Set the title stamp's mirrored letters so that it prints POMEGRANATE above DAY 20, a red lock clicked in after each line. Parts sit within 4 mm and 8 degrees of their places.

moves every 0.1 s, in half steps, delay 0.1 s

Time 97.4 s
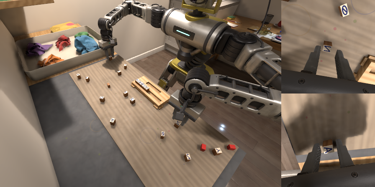C546 R450622449500600501429500430032e483559513 L540615318500600501431499573031e608561292

R500500500498500499468
hold
R500500500500500500500
hold
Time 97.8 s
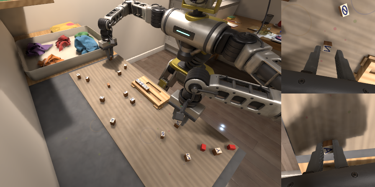C546 R450622450500600500429500430019e483559513 L540615318500600501431499573031e608561292

hold
hold
R498488499
R498472499
R501456498
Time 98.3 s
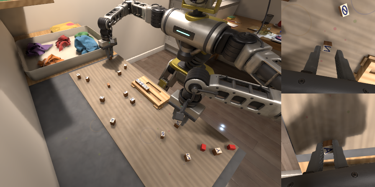C546 R450621449500600500429500430019e483559513 L540615318500600501431499573031e608561292

R504446495
R514446483
R527452465
R542468444500502500500
